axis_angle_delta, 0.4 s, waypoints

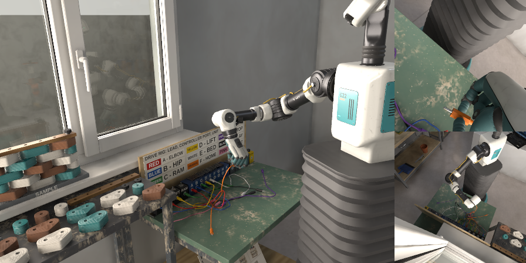R 302 -378 202, 19 -25 -95, -52 79 -31, 1, tips 18 35 106, 19 56 108, 7 46 62, -10 44 55, -22 43 50. Base. Camera 799 825 783, -25 -92 -30, -96 28 -4

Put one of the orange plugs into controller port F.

position: -1.3 -3.6 -3.9; rotation: -0.25 -0.23 0.94 21.1; gripper: 0.0; thumb: 0.2 1.1 -0.5; index: 0.2 -1.1 -0.6; middle: 0.0 0.0 0.0; ring: 0.0 0.0 0.1; little: 0.0 0.0 0.0
base: 0.0 0.0 0.0
